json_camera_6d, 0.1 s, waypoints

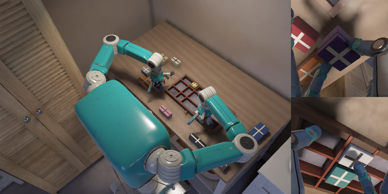R 324 112 1310, 13 56 82, -39 -73 56, 66, tips 0 -40 123, 96 0 109, 0 40 123, -96 0 108. L 79 -74 1455, 13 56 82, 63 60 -50, 35, tips 0 24 123, 76 0 122, 0 -24 123, -81 0 120. Base. Camera 1261, -13 -56 -82
{"right": {"position": [0.324, 0.112, 1.310], "rotation": [-0.913, 0.390, -0.122, -0.387, -0.730, 0.563], "gripper": 0.066, "thumb": [0.000, -0.040, 0.123], "index": [0.096, 0.000, 0.109], "middle": [0.000, 0.040, 0.123], "ring": [-0.096, 0.000, 0.108]}, "left": {"position": [0.079, -0.074, 1.455], "rotation": [0.770, -0.578, 0.271, 0.625, 0.597, -0.503], "gripper": 0.035, "thumb": [0.000, 0.024, 0.123], "index": [0.076, 0.000, 0.122], "middle": [0.000, -0.024, 0.123], "ring": [-0.081, 0.000, 0.120]}, "base": [0.000, 0.000, 0.000]}

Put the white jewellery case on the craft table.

{"right": {"position": [0.315, 0.087, 1.328], "rotation": [-0.836, 0.506, -0.211, -0.533, -0.658, 0.532], "gripper": 0.067, "thumb": [0.000, -0.041, 0.123], "index": [0.096, 0.000, 0.109], "middle": [0.000, 0.041, 0.123], "ring": [-0.095, 0.000, 0.110]}, "left": {"position": [0.074, -0.064, 1.477], "rotation": [0.770, -0.578, 0.271, 0.625, 0.598, -0.501], "gripper": 0.021, "thumb": [0.000, 0.011, 0.118], "index": [0.076, 0.000, 0.122], "middle": [0.000, -0.006, 0.115], "ring": [-0.085, 0.000, 0.117]}, "base": [0.000, 0.000, 0.000]}
